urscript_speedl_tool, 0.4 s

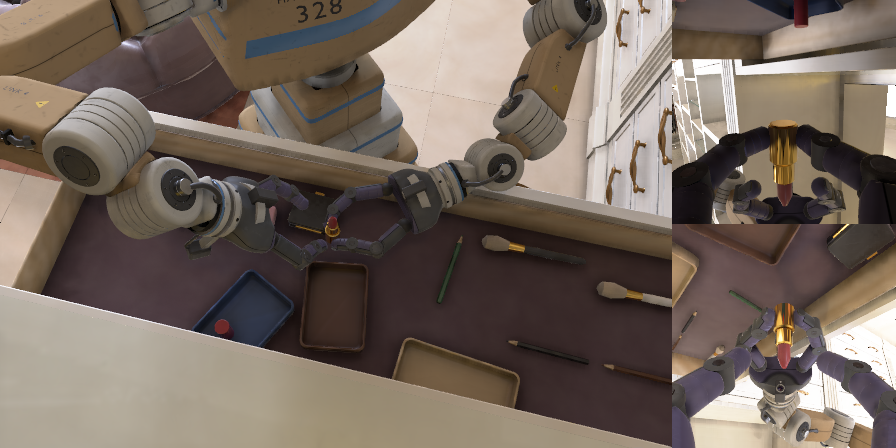R -39 678 294, 57 79 23, -37 0 93, 46, tips 0 -32 146, 0 31 146. L -2 742 308, -92 17 -37, 37 0 -93, 13, tips 0 15 145, 0 -15 146. Camera 906, 0 92 40, 100 0 0

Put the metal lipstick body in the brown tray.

speedl(in_tool([0.000, 0.000, 0.096, 0.00, 0.01, 0.02]), a=5) # right
rq_move(177) # right
set_thumb([0.000, 0.000, 0.002]) # right
set_index([0.000, 0.001, 0.002]) # right
speedl(in_tool([0.000, 0.000, 0.000, 0.00, 0.00, 0.00]), a=5) # left
rq_move(254) # left
set_thumb([0.000, 0.000, 0.000]) # left
set_index([0.000, 0.000, 0.000]) # left
